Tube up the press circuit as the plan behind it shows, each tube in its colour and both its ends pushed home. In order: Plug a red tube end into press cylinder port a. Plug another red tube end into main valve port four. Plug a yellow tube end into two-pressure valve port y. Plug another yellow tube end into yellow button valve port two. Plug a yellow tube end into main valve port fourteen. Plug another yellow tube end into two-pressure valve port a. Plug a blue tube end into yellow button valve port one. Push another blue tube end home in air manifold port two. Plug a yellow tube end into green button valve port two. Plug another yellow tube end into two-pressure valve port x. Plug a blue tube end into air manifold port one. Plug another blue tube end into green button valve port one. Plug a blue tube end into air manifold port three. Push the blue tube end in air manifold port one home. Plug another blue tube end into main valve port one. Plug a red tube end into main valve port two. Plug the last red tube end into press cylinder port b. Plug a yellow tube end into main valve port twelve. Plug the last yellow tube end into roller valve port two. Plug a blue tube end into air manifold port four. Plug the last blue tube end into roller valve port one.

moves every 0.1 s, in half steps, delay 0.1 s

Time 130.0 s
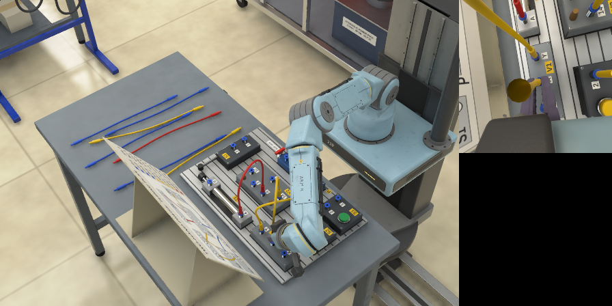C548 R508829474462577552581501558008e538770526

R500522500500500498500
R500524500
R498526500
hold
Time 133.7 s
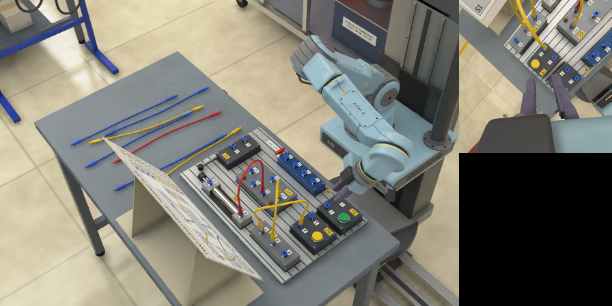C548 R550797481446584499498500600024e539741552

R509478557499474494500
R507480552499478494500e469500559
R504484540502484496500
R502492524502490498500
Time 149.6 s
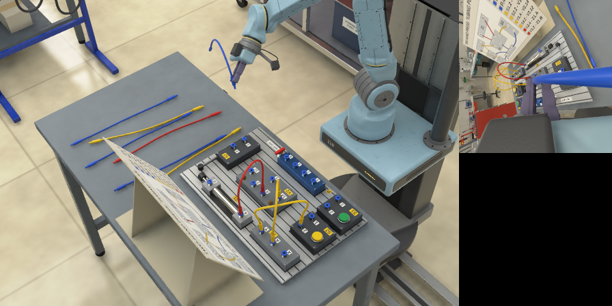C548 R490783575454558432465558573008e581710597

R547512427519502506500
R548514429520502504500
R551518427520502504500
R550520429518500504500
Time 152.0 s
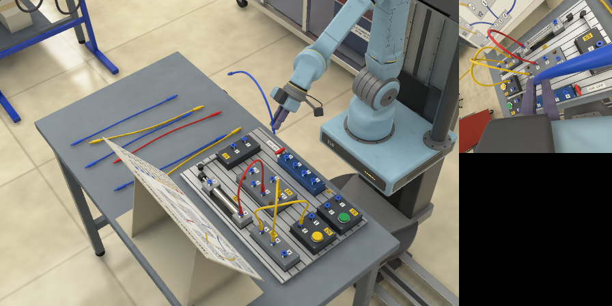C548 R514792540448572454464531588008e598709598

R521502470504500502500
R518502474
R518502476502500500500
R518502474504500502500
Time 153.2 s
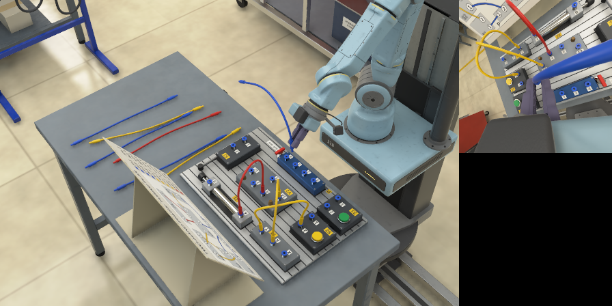C548 R526795523446574459464524590009e606710585

R526518459506500501500
R528524451508500501500
R531532445508500503500
R535536443510502503500
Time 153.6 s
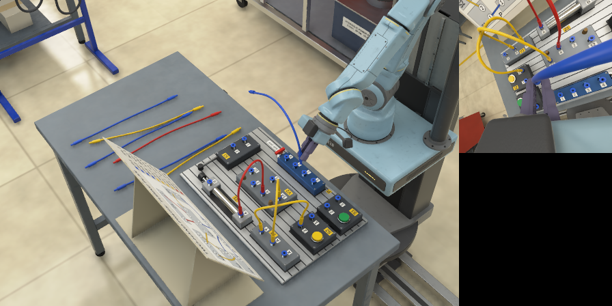C548 R532800512445575463464519591008e615715569

R531538443512502503500
R523544446513500505500
R513552451510498503500e515540428
R506556457510498503500
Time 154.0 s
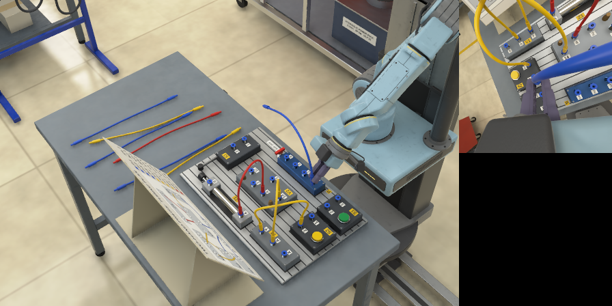C548 R538808501443576470465511593008e622722555

R501560466510500503500
R498562474510500503500
R495554488508500503500
R498542496
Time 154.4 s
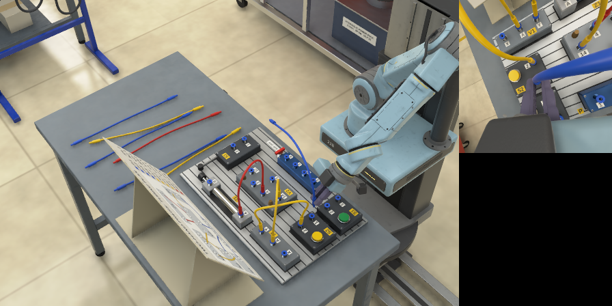C548 R538823493441577476464502593009e623733537

R500524500502500500500
R500510500
hold
hold
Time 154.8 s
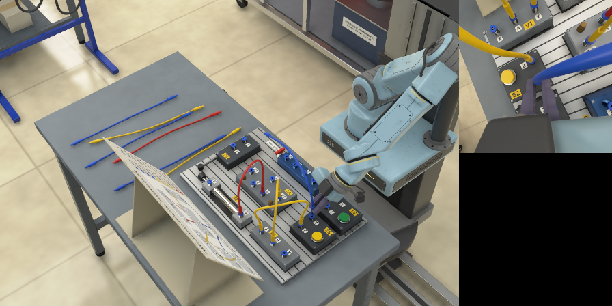C548 R538827493440577477464500593009e622734535

hold
hold
hold
hold
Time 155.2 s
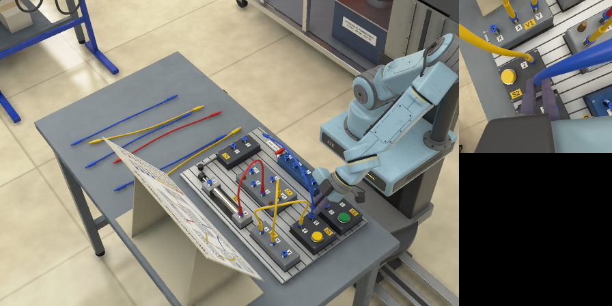C548 R538827492441577477464500593009e622734535

hold
hold
hold
hold
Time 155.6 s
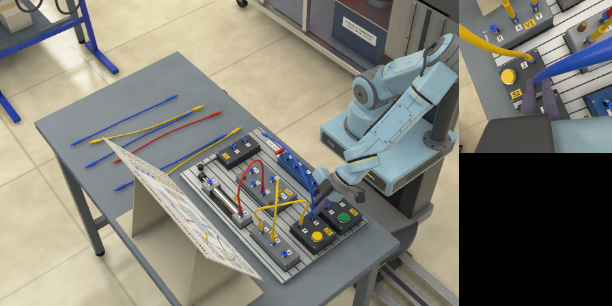C548 R538827492441577477464500593008e622734535

hold
hold
hold
hold
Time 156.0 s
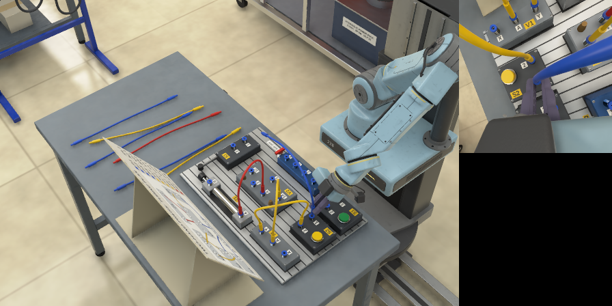C548 R538827492441577477464500593008e622734535

hold
hold
hold
hold
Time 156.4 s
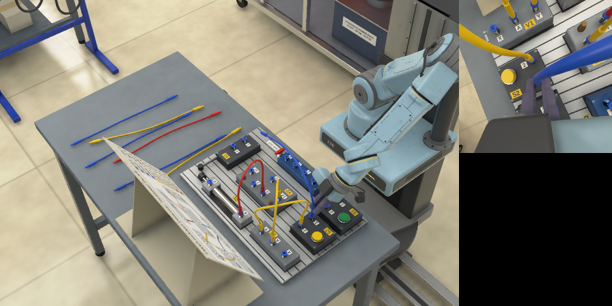C548 R538827492441577477464500593008e622734535

hold
hold
hold
hold
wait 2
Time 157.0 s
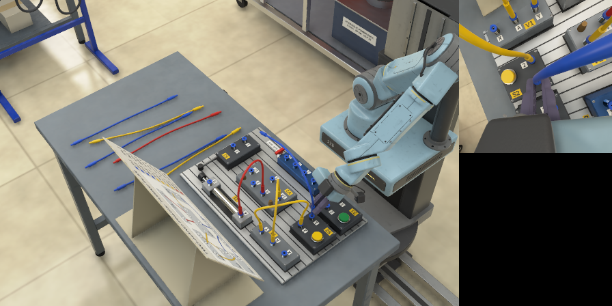C548 R538827492441577477464500593008e622734535

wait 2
R498504500
R496506500
R496504502
hold
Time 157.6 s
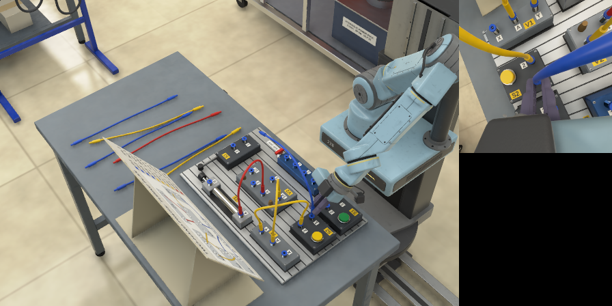C548 R538828493441577477464500593008e621734535

R500500500
hold
hold
hold
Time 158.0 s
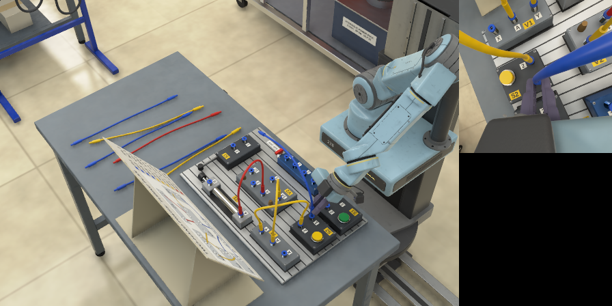C548 R538828493441577477464500593008e621734535

hold
hold
hold
hold
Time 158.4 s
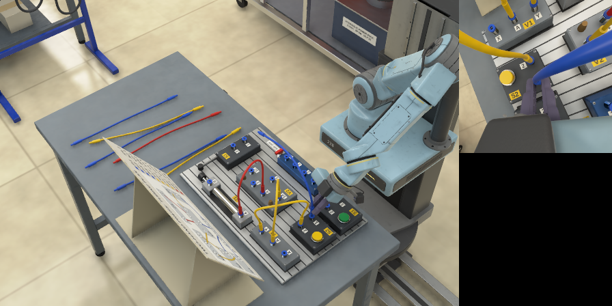C548 R538828493441577477464500593008e621734535

hold
hold
hold
hold
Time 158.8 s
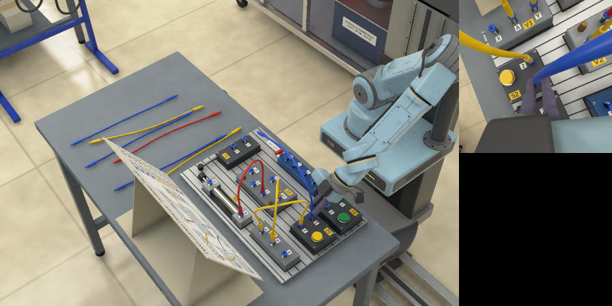C548 R538828493441577477464500593008e621734535

hold
hold
hold
hold
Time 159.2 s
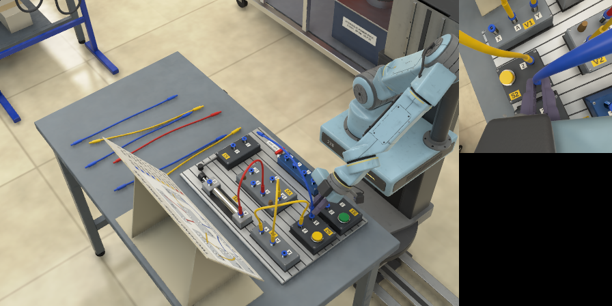C548 R538828493441577477464500593008e621734535

hold
hold
hold
hold
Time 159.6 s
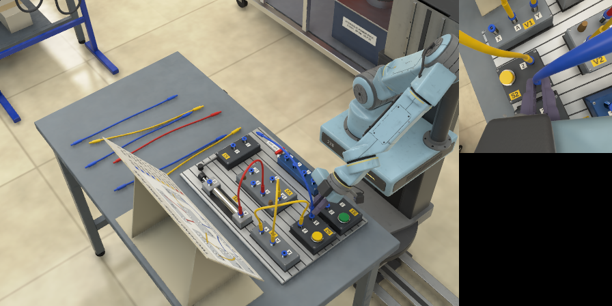C548 R538828493441577477464500593008e621734535

hold
hold
hold
R500502500
R500504500
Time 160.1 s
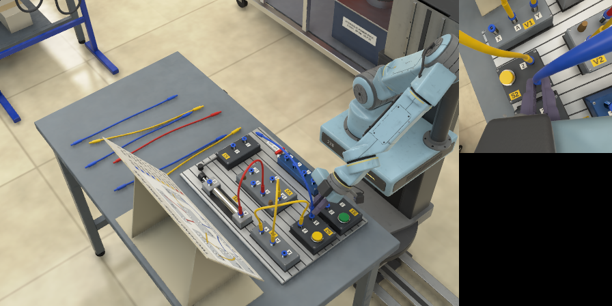C548 R538828493441577477464500593008e621734535

R500506500
R500506500
hold
hold
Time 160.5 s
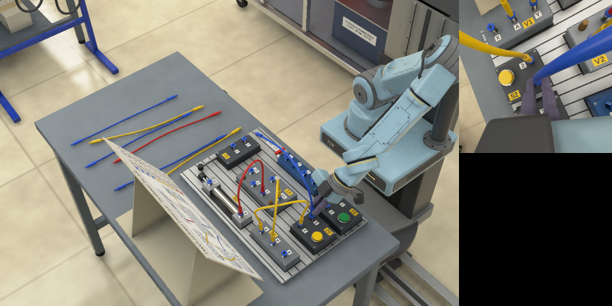C548 R538829493440577477464500593008e620734534

R500510502
R500516502
R500518502
R500518500
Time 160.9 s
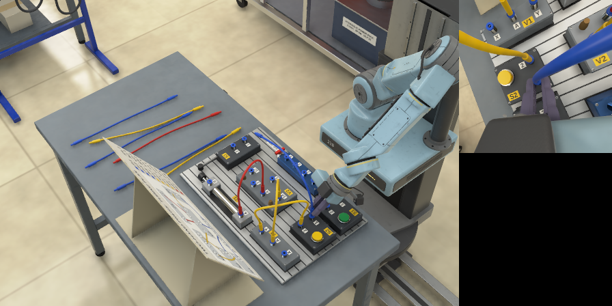C548 R538830493440577477464501593008e620735534

R500520500
R500520502
R500516502
hold
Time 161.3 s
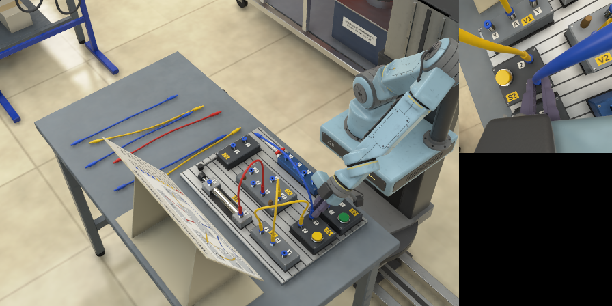C548 R538831493440576476464500593008e620735533

hold
hold
hold
hold
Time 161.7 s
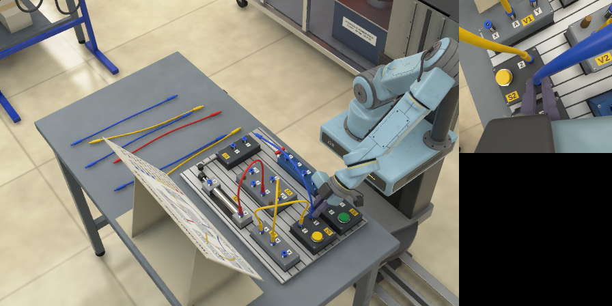C548 R538831493439576476464500593008e620735533

hold
hold
hold
hold
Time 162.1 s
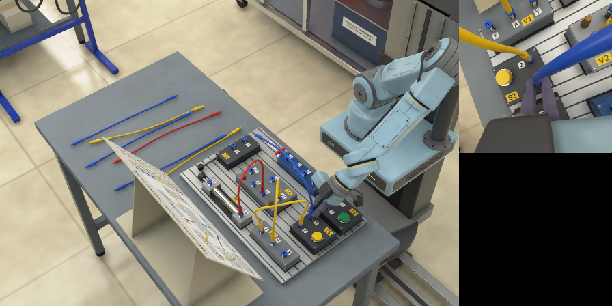C548 R538831493439576476464500593008e620735533

R500508502
R500502502
R500496502
R500492502
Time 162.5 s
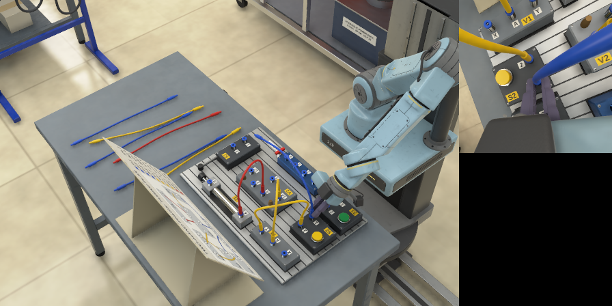C548 R538831493440577477464500593008e619735533

hold
hold
hold
hold
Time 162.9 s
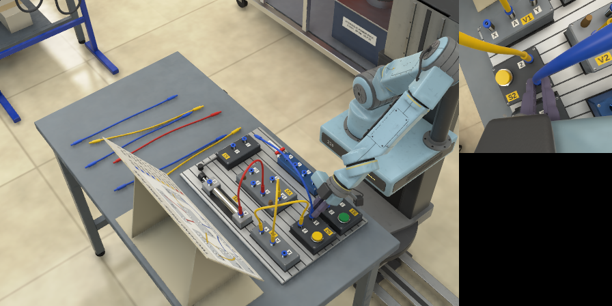C548 R538831493441577477464500593008e619735533

hold
hold
R500492502500500502514
R500492502500500502511
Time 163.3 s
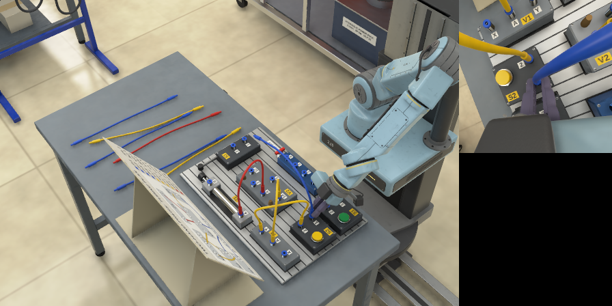C548 R538831493441578477464500593008e619735533

hold
hold
R506500499
R516486501
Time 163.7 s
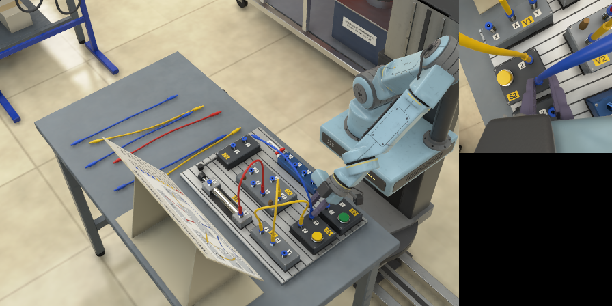C548 R537830493441577477464500593020e620734534

R526470504
R535456511502498498500
R538446517503494494500e528466560
R536442525505490487500
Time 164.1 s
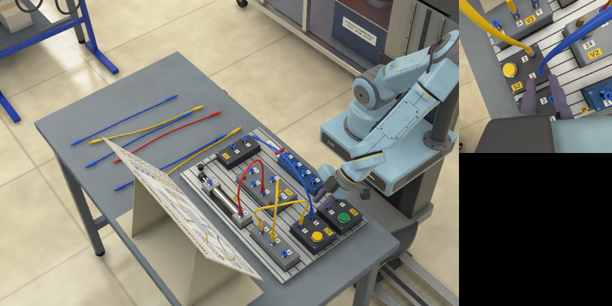C548 R543824494441578477463500593020e627733539

R531442531506488483500
R524446538508486483500
R514450541508486483506
R507462533507488485500
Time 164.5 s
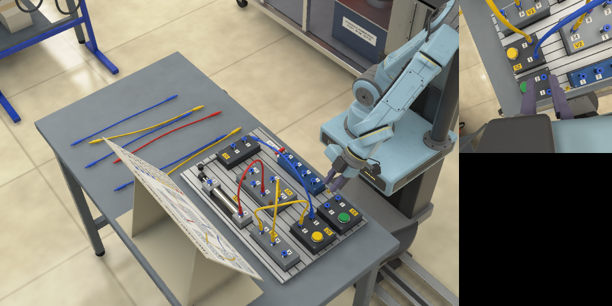C548 R550810502454585476454500589020e624719561

R502478522505492491500
R501490510
hold
hold
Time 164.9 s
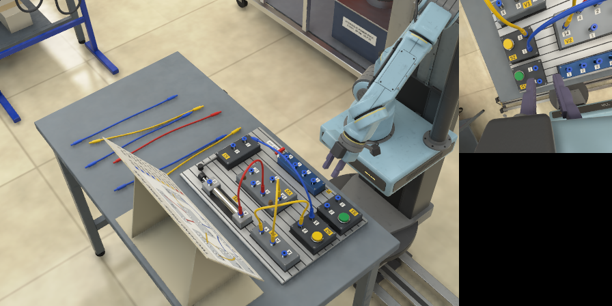C548 R551806506460588477450500586026e621717567

hold
hold
hold
hold
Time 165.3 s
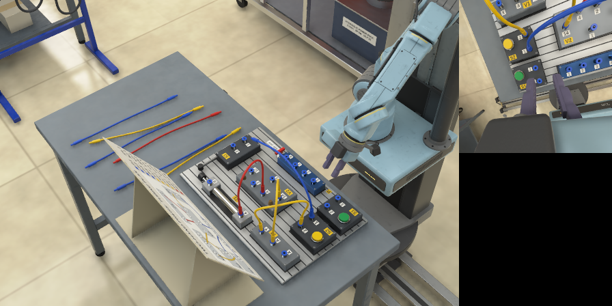C548 R551806506460588477450500587026e621717567

hold
hold
R498498500
R498494502502498500500
R498490502502494500500
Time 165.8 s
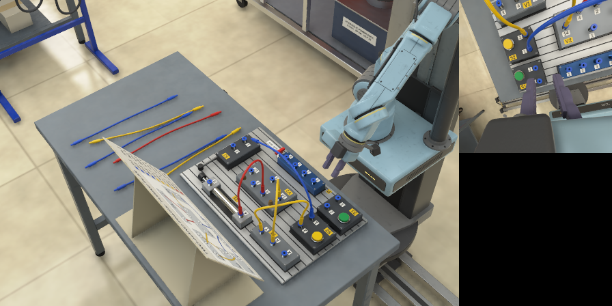C548 R551805506460588477450500586026e621716567

R498488504502490502500
R495484507504488504500
R495480509506488503500
R493476511508486501500e496494520
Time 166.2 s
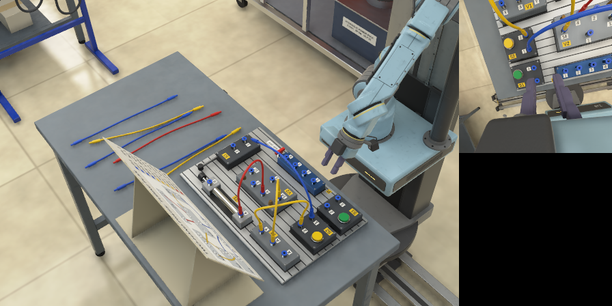C548 R550802507460588476443497582026e619715571

R491472513508482503500
R489472515508480503500e492492527
R488472519510478503500
R484470522512476503500
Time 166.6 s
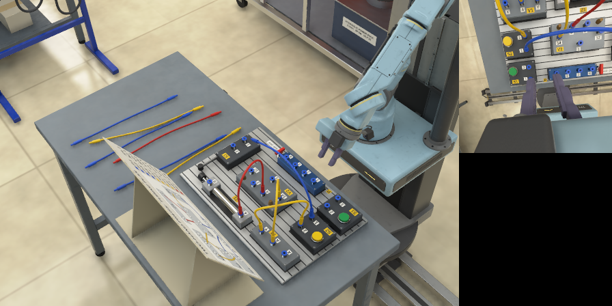C548 R548797510461589476434491575026e618714575

R482472524514476503500e482490528
R480474526514474503500
R479474528516474502500
R475478532516474501500
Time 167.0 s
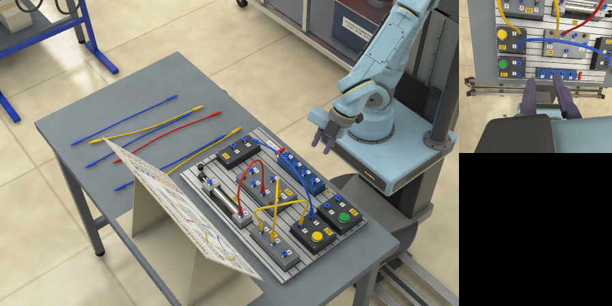C548 R545790515464591478421483559026e613711582

R473482533518472500500e468494527
R469486535520470500500
R467490537522470498500e462494522
R469492537522472498500e460494520
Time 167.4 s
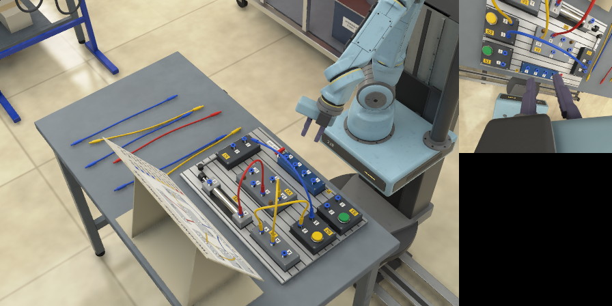C548 R538786522468593484411475538026e607710587

R467498539522470496500
R466502539524470496500e459498510
R465506537524472496500
R465510537526472494500
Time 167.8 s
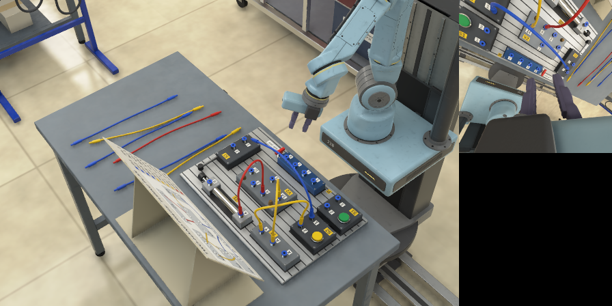C548 R531785531473596493404474512026e598709591

R467510537526472494500
R469510535525472492500
R471512535525474492500e463504491
R471512533523476492500
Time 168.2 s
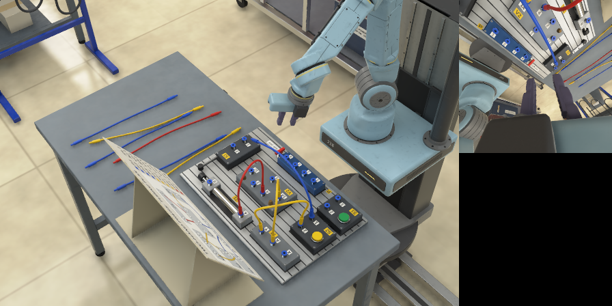C548 R524788539478597507403479486026e589710591

R471512535527472489500
R471514531525476490500e470506479
R477510528523480492500
R482508526523480490500
